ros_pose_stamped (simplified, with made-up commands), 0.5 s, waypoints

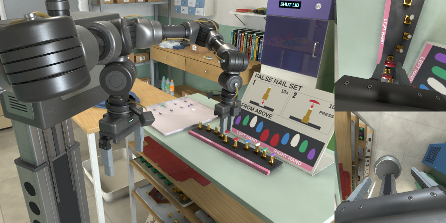R 362 -136 1097, 0 0 -100, 0 -100 0, 110. L 432 445 930, 0 0 -100, 38 92 0, 31. Base. Camera 754 -617 1489, -45 80 -40, 87 49 -1
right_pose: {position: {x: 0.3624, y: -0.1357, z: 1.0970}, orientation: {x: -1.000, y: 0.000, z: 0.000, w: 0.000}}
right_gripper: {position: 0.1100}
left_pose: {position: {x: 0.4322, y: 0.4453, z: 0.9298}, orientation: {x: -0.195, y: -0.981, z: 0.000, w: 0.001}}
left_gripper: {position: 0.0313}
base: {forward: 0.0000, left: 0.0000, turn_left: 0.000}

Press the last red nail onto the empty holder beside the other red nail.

right_pose: {position: {x: 0.3622, y: -0.1361, z: 1.0971}, orientation: {x: -1.000, y: 0.000, z: 0.000, w: 0.000}}
left_pose: {position: {x: 0.4349, y: 0.4446, z: 0.9258}, orientation: {x: -0.192, y: -0.981, z: 0.001, w: -0.003}}
left_gripper: {position: 0.0258}
base: {forward: 0.0004, left: 0.0000, turn_left: 0.001}
